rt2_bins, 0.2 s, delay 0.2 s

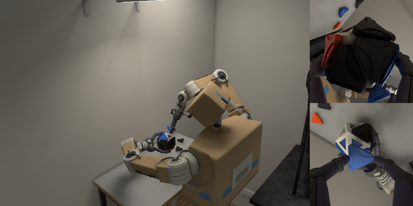R 397 -95 279, 33 13 -94, -59 80 -9, 43, tips 0 -30 146, 0 30 147. L 450 -84 168, -25 -95 -17, 72 -29 63, 115, tips 0 64 148, 0 -68 147. Base. Camera -529 935 1020, 67 -64 -38, -71 -70 -5

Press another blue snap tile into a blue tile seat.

0 132 129 121 128 128 128 198 128 128 128 128 128 128 128 128 128 128 128 128 52 128 128 128 128 128 128 128 128 128
